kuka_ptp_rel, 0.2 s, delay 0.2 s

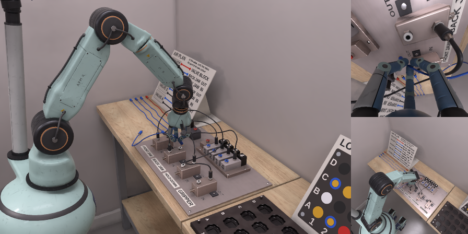R joints 11 21 112 29 41 -157, 444 -19 60, 8 27 -96, -57 80 18, 5, tips 0 -11 147, 8 5 147, -9 6 147. Torso joints 255. Camera -279 -1015 755, 53 73 -44, 81 -59 -2

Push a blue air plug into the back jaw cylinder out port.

PTP_REL {A1 0.63, A2 0.32, A3 -2.75, A4 -1.59, A5 4.86, A6 2.08}
GRIP(3.3)
